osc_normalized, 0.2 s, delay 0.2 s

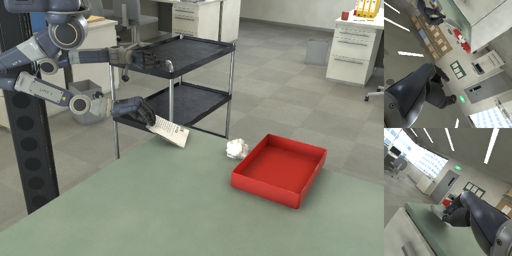R 319 -249 72, 69 -8 -71, 71 -9 70, 0, tips 15 39 126, 22 52 126, 4 50 126, -13 47 122, -27 49 109. L 417 110 162, 99 -17 1, 17 98 -9, 26, tips 15 -19 124, 15 -75 125, 6 -44 74, -10 -40 66, -21 -39 59. Camera 174 -1432 629, 21 87 -44, 97 -22 3

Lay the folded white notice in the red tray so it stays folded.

[0.141, -0.025, 0.168, 0.014, 0.048, -0.031, 1.00, 0.000, 0.000, 0.000, 0.000, 0.000, 0.000, 0.000, 0.000, 0.000, 0.000, 0.000, 0.000, 0.000, 0.000, 0.000, 0.002, -0.002, -0.001, 0.000, 0.000, 0.000, 0.46, 0.000, 0.000, 0.000, 0.000, 0.000, 0.000, 0.000, 0.000, 0.000, 0.000, 0.000, 0.000, 0.000, 0.000, 0.000]
